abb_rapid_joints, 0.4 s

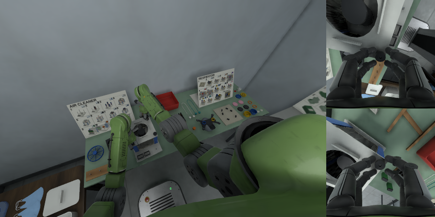R joints -12 20 52 19 144 111 -154, 605 -86 174, 0 0 -100, 65 -76 0, 19, tips 18 -17 147, 18 17 147, -18 17 147, -18 -18 146. L joints -21 -1 21 97 109 160 147, 433 63 174, 0 0 -100, -96 -29 0, 18, tips 19 17 147, 18 -17 147, -18 -17 147, -18 17 147. Torso joints 847. Base. Head -21 52. Camera 105 -27 888, 58 -22 -79, -35 -94 0
T_ROB_R: MoveAbsJ [-12.1,20.4,51.6,18.8,144.0,110.8,-154.5], vmax, fine, tool0;
T_ROB_R: g_MoveTo 18.8;
T_ROB_R: Set_thumb [18.5,-17.4,146.7];
T_ROB_R: Set_index [18.4,17.4,146.8];
T_ROB_R: Set_middle [-18.4,17.3,146.7];
T_ROB_R: Set_ring [-18.4,-17.6,146.5];
T_ROB_L: MoveAbsJ [-21.1,-1.4,21.4,97.0,109.3,159.9,147.5], vmax, fine, tool0;
T_ROB_L: g_MoveTo 18.3;
T_ROB_L: Set_thumb [18.7,16.9,146.7];
T_ROB_L: Set_index [18.4,-17.4,146.7];
T_ROB_L: Set_middle [-18.4,-17.2,146.7];
T_ROB_L: Set_ring [-18.4,17.2,146.8];
Set_torso [847.5];
Set_base [0.0,0.0,0.0];
Set_head [-20.6,51.6];

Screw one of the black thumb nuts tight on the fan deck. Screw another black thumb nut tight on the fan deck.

T_ROB_R: MoveAbsJ [-12.2,20.2,48.5,24.0,142.6,113.1,-124.1], vmax, fine, tool0;
T_ROB_R: g_MoveTo 1.5;
T_ROB_R: Set_thumb [18.5,-8.7,146.7];
T_ROB_R: Set_index [18.4,7.7,146.9];
T_ROB_R: Set_middle [-18.4,8.8,146.8];
T_ROB_R: Set_ring [-18.4,-9.2,146.5];
T_ROB_L: MoveAbsJ [-21.1,-6.1,30.6,91.0,113.7,155.0,120.4], vmax, fine, tool0;
T_ROB_L: g_MoveTo 2.1;
T_ROB_L: Set_thumb [18.7,8.2,146.7];
T_ROB_L: Set_index [18.4,-8.9,146.7];
T_ROB_L: Set_middle [-18.4,-8.8,146.8];
T_ROB_L: Set_ring [-18.4,8.8,146.8];
Set_head [-20.5,51.6];
